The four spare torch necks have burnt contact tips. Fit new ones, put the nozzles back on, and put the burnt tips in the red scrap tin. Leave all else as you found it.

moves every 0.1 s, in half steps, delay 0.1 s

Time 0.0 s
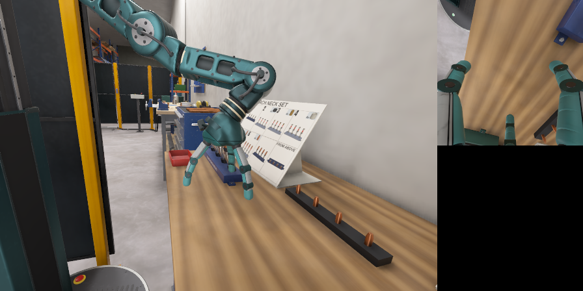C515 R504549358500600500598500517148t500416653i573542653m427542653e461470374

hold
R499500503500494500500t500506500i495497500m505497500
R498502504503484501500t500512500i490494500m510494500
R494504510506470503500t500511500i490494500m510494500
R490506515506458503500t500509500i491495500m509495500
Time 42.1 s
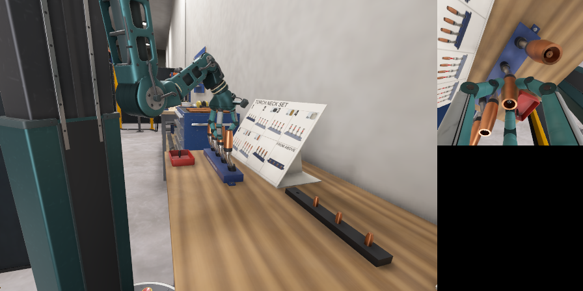C515 R504536424500600500405500468024t500479652i517510652m482510651e455503366

R500440500
R498438497
R495438496
R482462492
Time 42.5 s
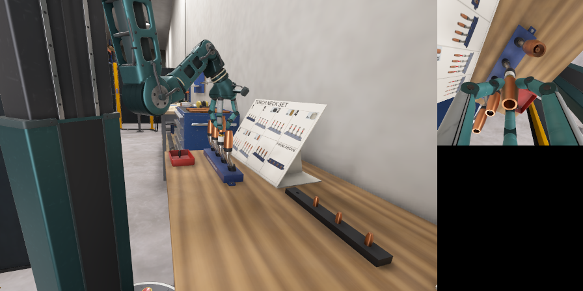C515 R504525424501600501405501468023t500480652i517510651m482510651e458502370

R466490485
R444524475
R429546470
R425566467
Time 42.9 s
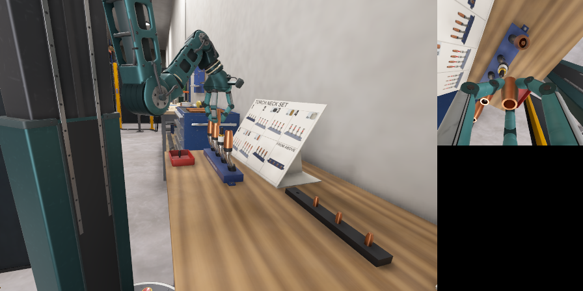C515 R499521422501600500405501468023t500480652i517510651m482510651e455503368

R434578467
R450592469499498503500
R463598473
R475602477
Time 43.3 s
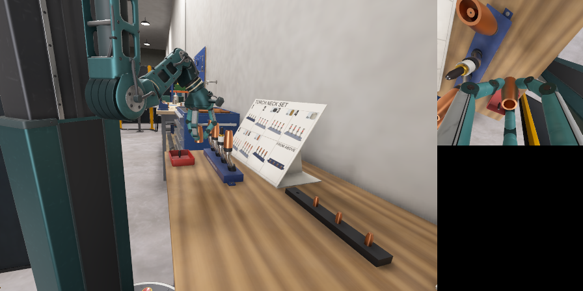C515 R483538415500600500406500467023t500480652i517510651m482510651e448503350

R483600482
R491582489i466482474m534482475
R497560495i466482474m534482475
R500538500i466482474m534482475
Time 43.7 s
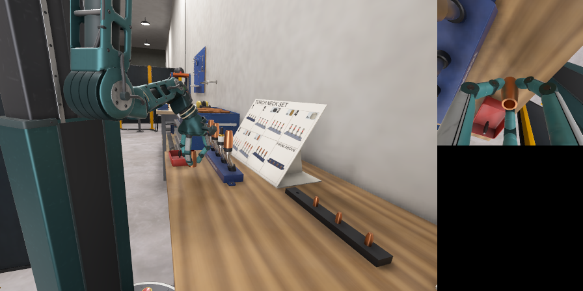C515 R479558411500600500406500467023t500480652i517510651m482510651e446502342

R500522500i466482474m534482475
R500510500i466482474m534482474
Ri466482475m534482475
Ri466482475m534482475
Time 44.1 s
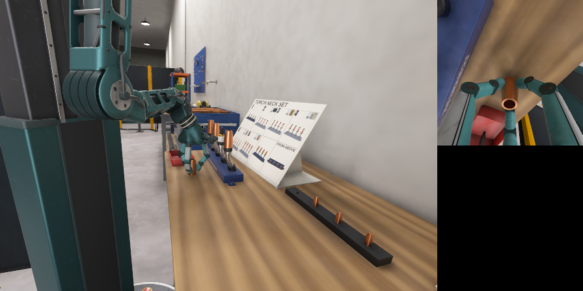C515 R479564411500600500406500467023t500480652i517510651m482510651e446502341

Ri466482475m534482475
Rt500523488i473486483m527486483
Rt500508497i490495496m510495496
R500500500500502500500t500499500i500500501m500500501
R500500500500504500500t500499500i501500500m499500500
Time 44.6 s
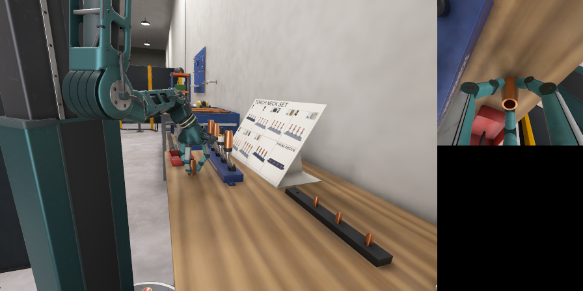C515 R479564411500600500406500467024t500480652i517510652m482510651e446502341

R500500500500504500500t500499499i501501499m499501499
R501502502500504500500t500498499i501501499m499501499
R501498502t500495500i505503500m496503500
R500480500t500494500i507504500m494503500
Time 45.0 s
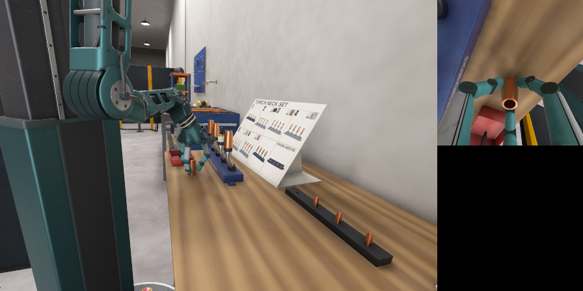C515 R479564411500600500405500470029t500477652i519511652m480512652e446502342

R499458498t500495501m496503501
R502434499i503502500
R508416498
R525408495
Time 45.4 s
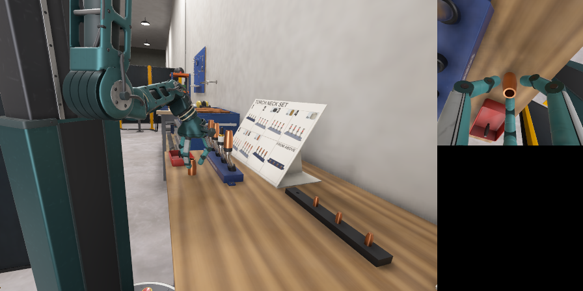C515 R479556411500600500405500470042t500471652i526515652m475515652e446502341

R541410490
R559418493500498500500
R570424501
R575432517497498499500
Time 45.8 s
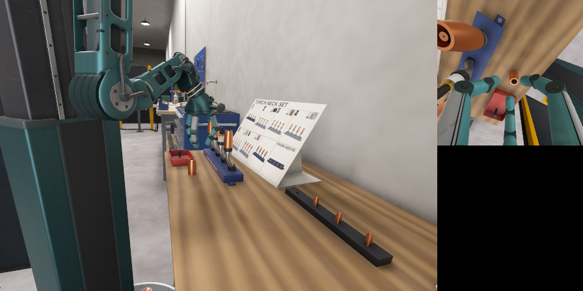C515 R487537409500600501405500469042t500471653i526515652m475515653e446503347

R570438533497498499500
R557454550
R541470562500498500500
R521488555
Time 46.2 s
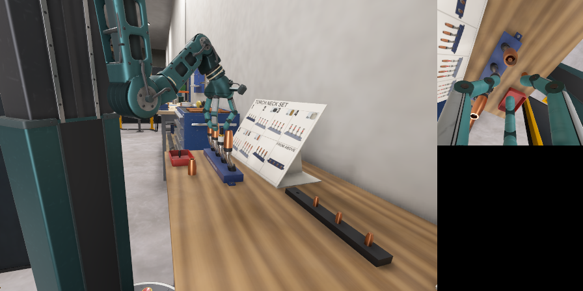C515 R500525414500600500405500468042t500471653i526515652m475515653e454503364

R507502540
R500506521
hold
hold
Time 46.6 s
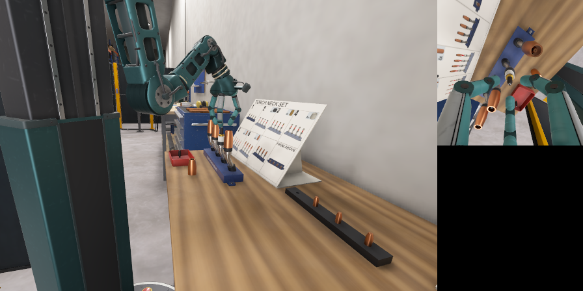C515 R504524424500600500405500467042t500471653i526515652m475515653e459502372

hold
hold
R500516500t500503500i498499500m503499500
R500528500t500505500i497498500m504497500
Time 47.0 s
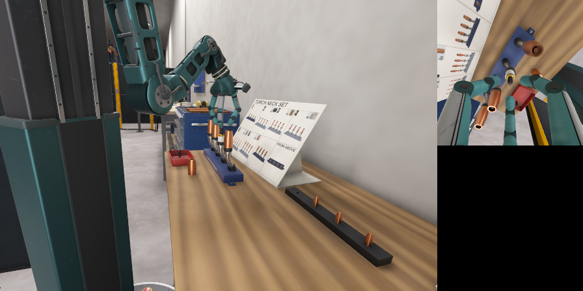C515 R505524424500600500405500467042t500471653i526515652m475515653e459502371

R499534498t500505500
R500530500t500505500i497498500m505497500
R500518500t500505500i497498501m505497500
R500506500t500505500i497498501
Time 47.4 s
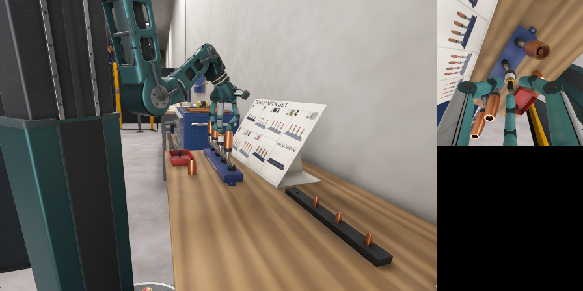C515 R505530424500600500405500468033t500476653i523513652m479512653e457503369

Rt500505500i496498500m505497500
Rt500505500i495497500m505497500
Rt500505500i495497500m505497500
Rt500505500i495497500m505497500
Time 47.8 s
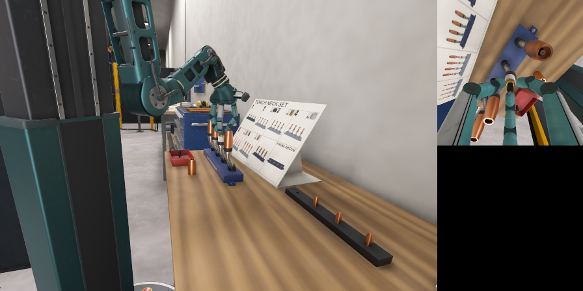C515 R505531424500600500405500467021t500482653i519511653m484509653e457503368

Rt500505500i495497500m505497500
Rt500505500i495497500m505497500
Rt500501500i495497500m501499500
Ri495497500m500500499
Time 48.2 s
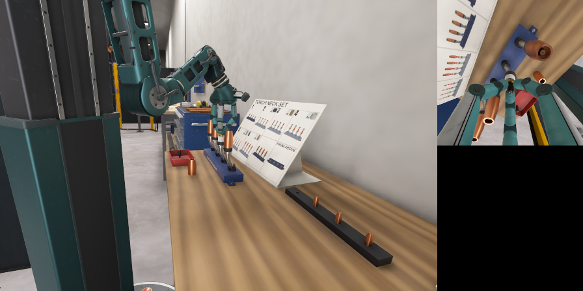C515 R504531424500600500405500467011t500487653i514508653m489507653e457503368

Rt500505498i495497497m507496496
R500498500t500510496i490494494m513492493
R500490500t500512494i489494492m515491492
R500480500m513492493
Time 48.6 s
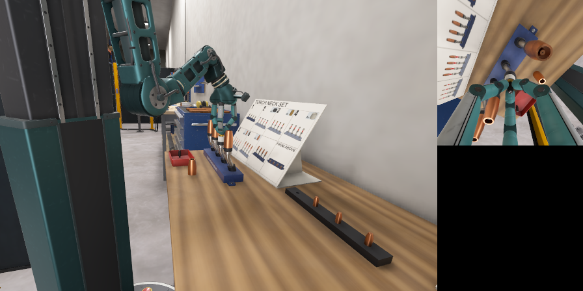C515 R504531424500600500405500467008t500488653i511506653m489506653e457503368

R500466500
R498456501t500510495
R489464504m513492492
R476482507
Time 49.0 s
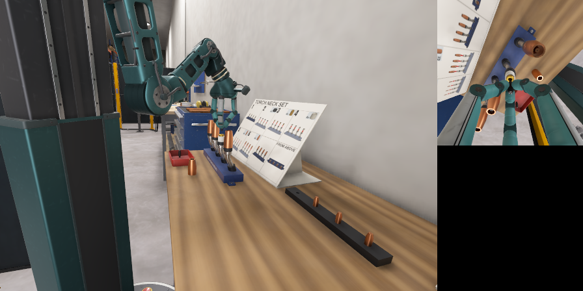C515 R504525424500600500405500468007t500489652i511506652m490506653e459502371

R453510514500502500500
R432534519
R420554521500502500500
R415564522500502500500
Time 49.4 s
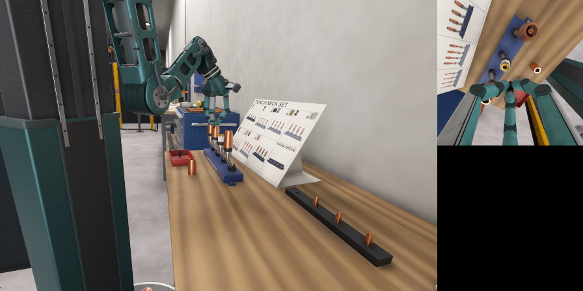C515 R495525427500600500405500468007t500489653i511506652m490506653e456503370

R415570525500504500500
R418572527i488493493m513491492
R423572527501502502500t500512494i487492492m515490491
R430568527501502502500t500513493i485491491m516489490
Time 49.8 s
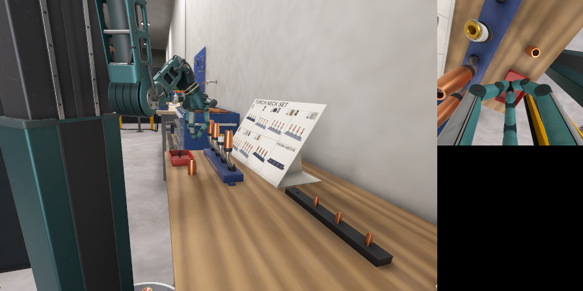C515 R478539432501600500404501470007t500489653i511506652m490506653e451503365

R448556521t500514493m517489489
R467538515501502502500m517489489
R485520506m517489489
Rt500512494i487492492m514490491
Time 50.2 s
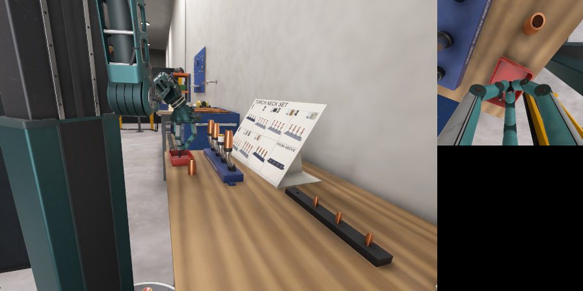C515 R466551437501600500404501472006t500489652i511506652m490506653e450503366

R500500500t500510495i489494494m512492493
Rm512491493
R500502500m512491493
R501520502m512491493
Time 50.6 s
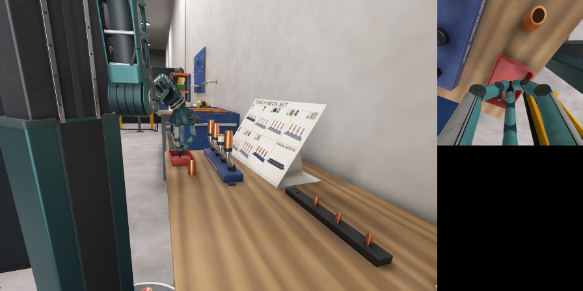C515 R466552437500600500404500472007t500489653i511506652m490506653e450503367

R501540502m512491493
R500546500m512491493
R500542500m513491492
R500526500m512491492
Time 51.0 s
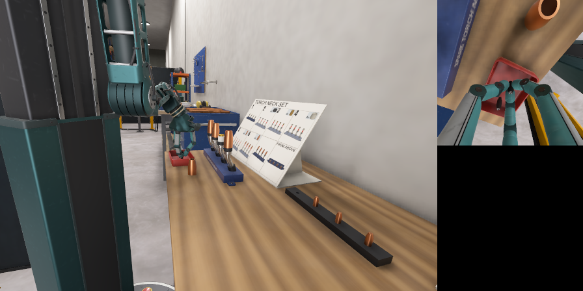C515 R466560438500600500404500472007t500489653i511506652m490506653e450503366

R500510500500500500500m512491492
Rm512491493
Rm512491493
Rt500508496i492495496m509493495
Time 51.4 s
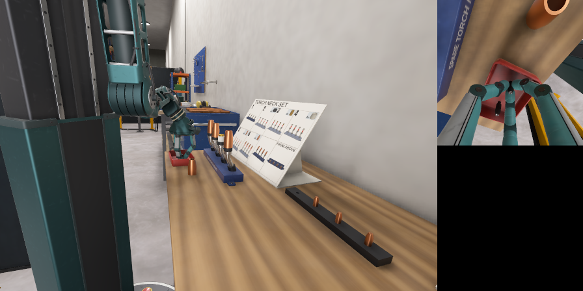C515 R466562438500600500404500472007t500489653i511506652m490506653e450503367

R500500500500502500500t500503499i497498499m503498498
Rt500499500i501500500m499500500
R500500500500504500500t500499500
R500496500t500498500i502501500m499501500
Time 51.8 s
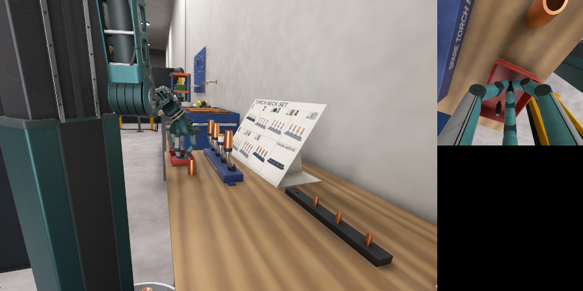C515 R466562438500600500404500473009t500488653i512507653m489506653e450503367

R500478500t500498499i502501499m498501499
R499454498500502500500t500494499i505503499m495503499
R500434488500506500500i504502500
R502426476500510500500t500497500i502501500m497502500
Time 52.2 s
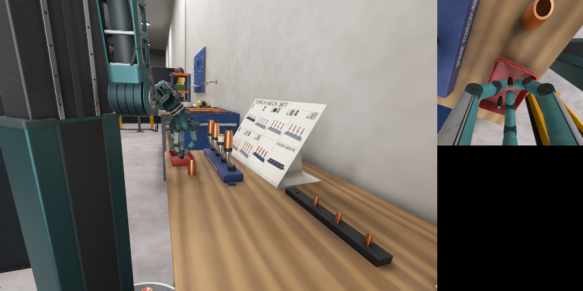C515 R466556437500600500403500475017t500484652i515509652m486508652e450503367

R510438450500512500500
R520456423498514501500
R535478405498514501500
R547494398498516501500
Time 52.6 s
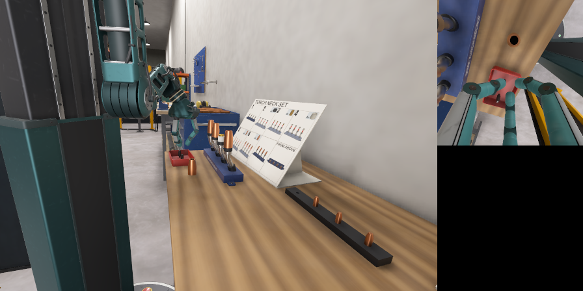C515 R469544425500600501401500484020t500482652i516509652m484509652e450504360

R556506398499516498500
R561510402499514498500
R566512408499514498500
R572512414499514498500
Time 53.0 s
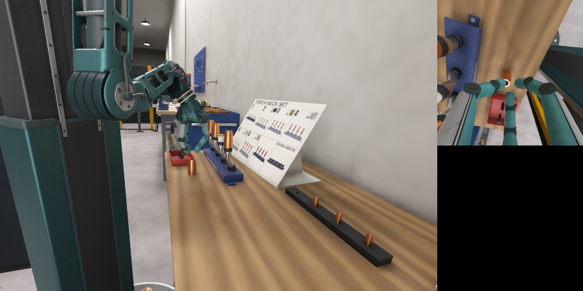C515 R480545404500600500400500495020t500482652i516509652m484509652e447502343

R577512418499514498500
R583512421499512498500
R588512425499512498500
R592512428499512498500
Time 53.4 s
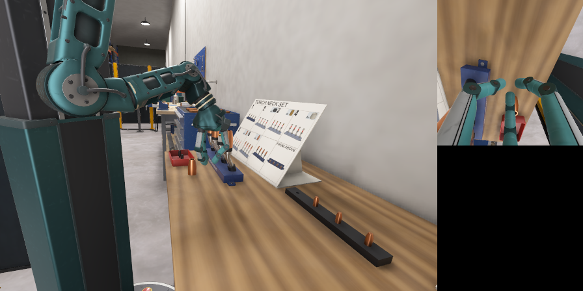C515 R497548387499600500400499504020t500482652i516509652m484509652e435500340

R596512434499512498500
R601510439499512498500
R604508444498512497500
R608506446498512497500
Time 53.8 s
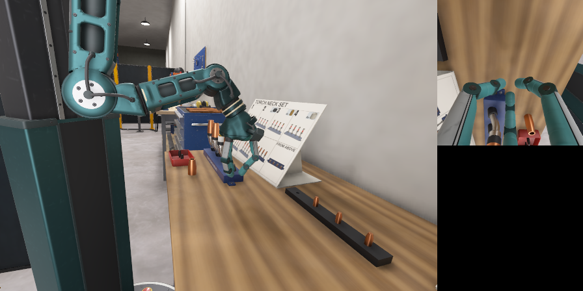C515 R513550374499600501401499512020t500482652i516509652m484509652e436502352

R609504452499510498500
R610502459499510498500
R611502465499510498500
R613502471499510498500
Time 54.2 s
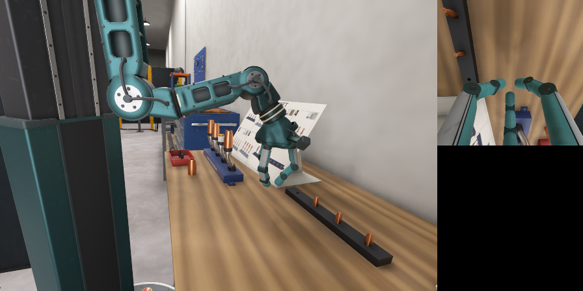C515 R539551363499600501402499521020t500482652i516509652m484509652e454504358

R611502479499510498500
R602504489499510498500
R577510497499508498500
R547516500
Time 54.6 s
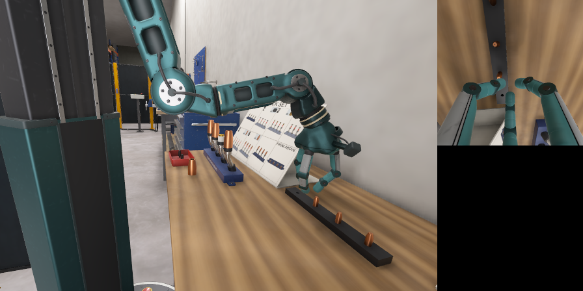C515 R561552359499600500404499528020t500482652i516509652m484509652e476500359

R520512502499502498500
hold
hold
hold
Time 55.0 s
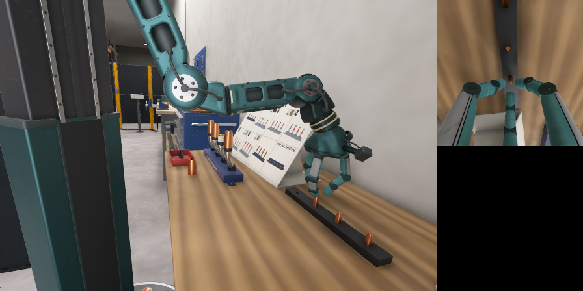C515 R565554359500600500404500530020t500482652i516509652m484509652e482497360

R499516498
R501532497
R499538498
R500532500
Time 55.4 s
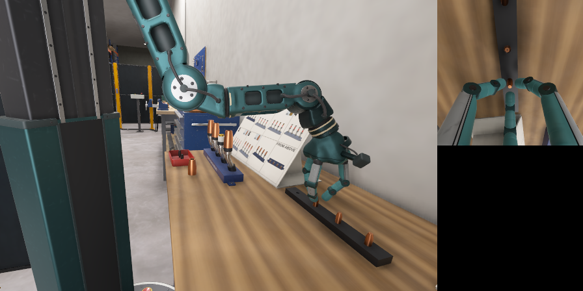C515 R565558359500600500404500529020t500482652i516509652m484509652e482497360

R500520500
hold
hold
hold
Rt500505500i496498500m504497500
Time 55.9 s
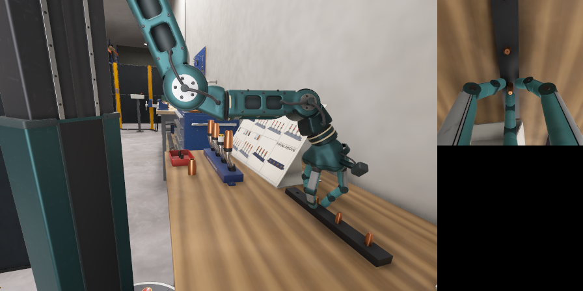C515 R565561359500600500404500530020t500482652i516509652m484509652e482497360

hold
Rt500505500m505497500
Rt500505500i496498500m505497500
Rt500505500i496498500m505497500
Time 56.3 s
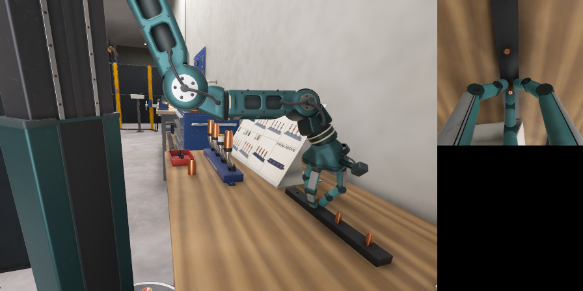C515 R565561359500600500404500530011t500487652i513507652m488507653e482497360

Rt500499500i496498500m501500499
Rt500503498i496498498m505497497
Rt500508495i491495494m512493493
Rt500511495i489494493m513492492
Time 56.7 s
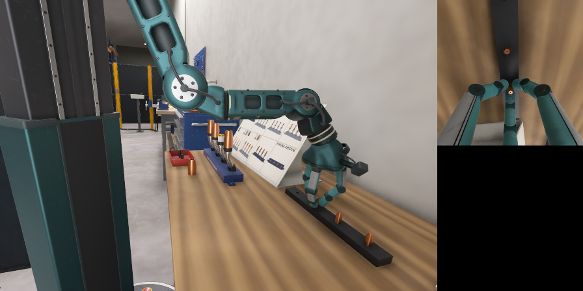C515 R565561359500600500404500530009t500488653i511506653m489506653e482497360

hold
R500494500t500509496
R499486498m512493493
R495474503
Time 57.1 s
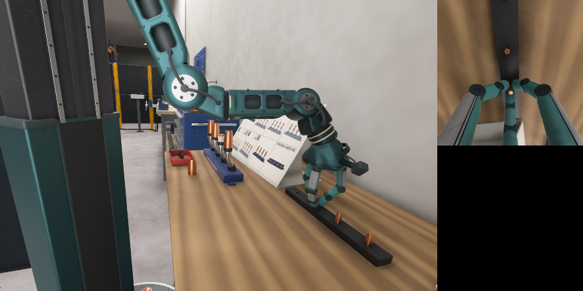C515 R565561359500600500404500530007t500489652i511506652m490506652e482497360

R491462508500496500500
R476454523500492500500
R458452543500488500500
R443454561501486502500t500509495i489493493m513492492
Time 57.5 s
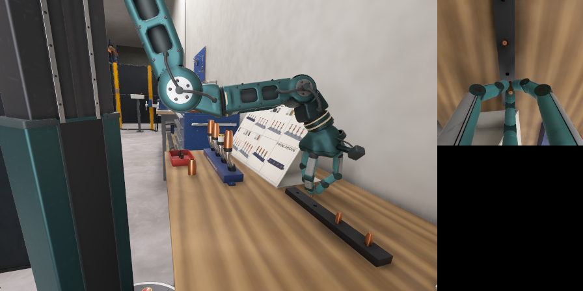C515 R561553362501600500403501526007t500489652i511506652m490506653e479498360

R437458570501486502500t500511494i487492492m514491491
R434462573500486500500t500512494i486492491m516490490
R432464574500486500500i485491491
R432464574501486502500t500512494
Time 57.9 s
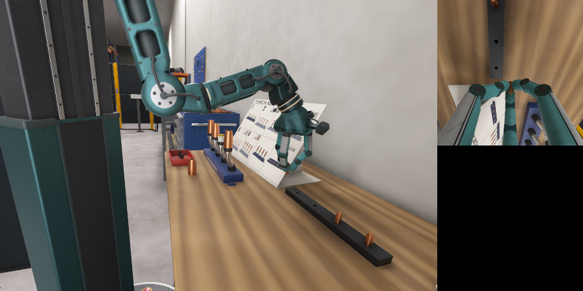C515 R548544377501600500401501516006t500489652i511506652m490506652e469501362

R435464575501486502500
R435462575501486502500
R435462575501484502500
R433462576499484503500
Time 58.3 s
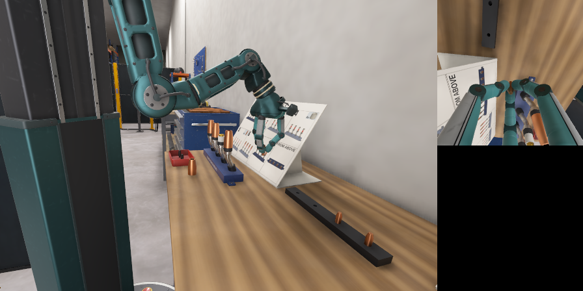C515 R534536392501600500400501506006t500490652i511506652m490506652e463502364

R433460576499482503500
R435460575501480502500
R434460573501478502500
R433462572501476502500
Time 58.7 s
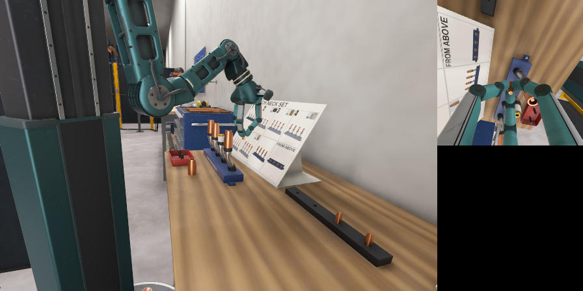C515 R522529406501600500400501494006t500490652i511506652m490506652e461503367

R433466572501472502500
R440480563501474502500
R453496546501480502500
R470514527501486502500
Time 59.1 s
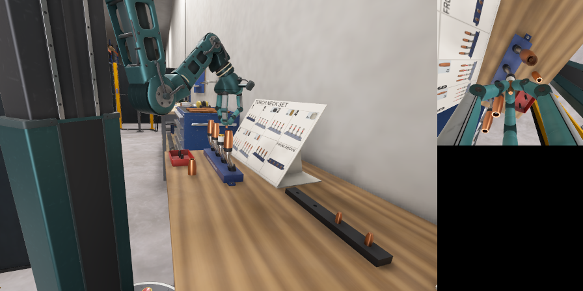C515 R508522420501600500403501475006t500490652i511506652m490506652e460502371

R486526513501490502500t500508496i490494494m512493493
R497526502501494502500
R500514500
hold
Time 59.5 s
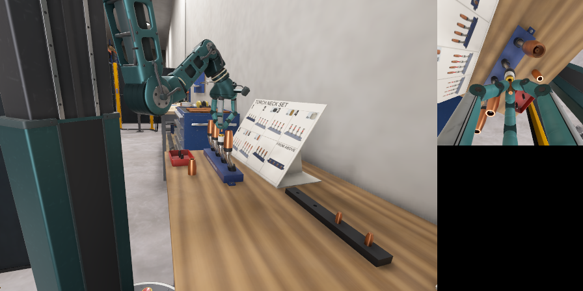C515 R504526424500600500405500468007t500489652i511506652m490506652e458502370

hold
R501502502
R501504502
R501508502
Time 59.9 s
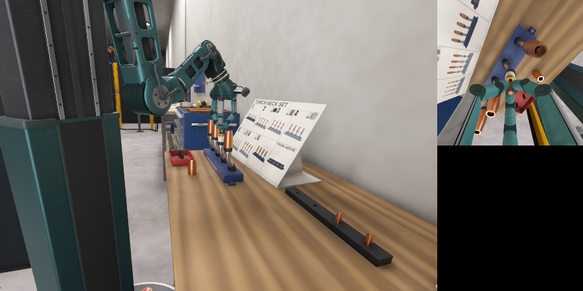C515 R504527424500600500405500468007t500489652i511506652m490506652e458502370

R500512500
R500514500
R500514500
R500512500
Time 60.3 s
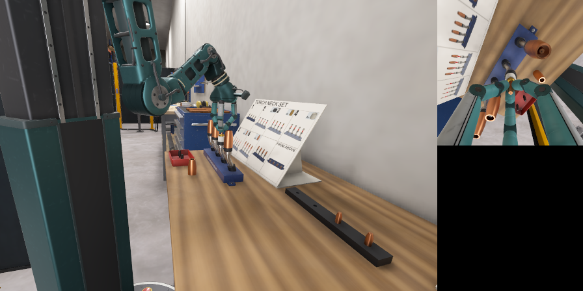C515 R505529425500600500405500468007t500489652i511506652m490506652e457503369

R500510500
hold
hold
R500502500500498500500t500507497i491495495m509494495
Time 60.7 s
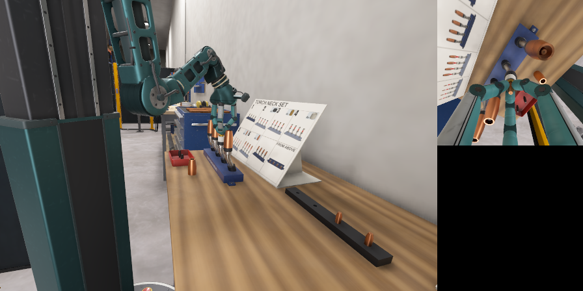C515 R505531424500600500405500468007t500489652i511506652m490506652e457503368

R500500500500496500500t500502499i497498499m503498499
R500500500500496500500t500499500i501500500m499500500
R500498500t500499500i501501500m499501500
R500482500500498500500t500498500i502501500m499501500
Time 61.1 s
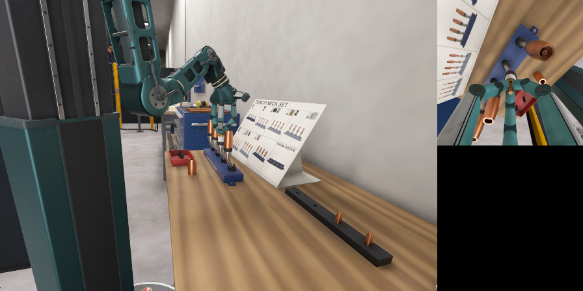C515 R505531424500600500406500466009t500488652i512507652m489507653e457503368

R501464497t500498500i502501500m498501500
R499460491t500494500i505503500m495503500
R497468479t500489500i509505500m491505499
R489490458t500484500i513508500m487508499
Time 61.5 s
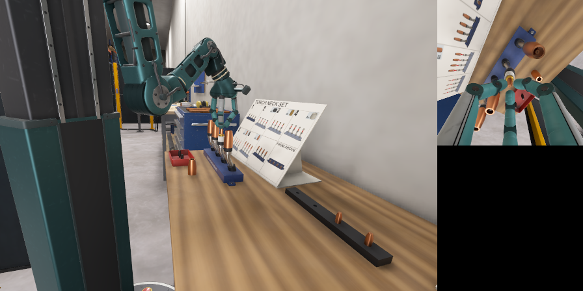C515 R504524423500600500406500465017t500484653i515509652m485508653e458502370

R480514442
R463540441500502500500
R449558449
R436568466t500499500
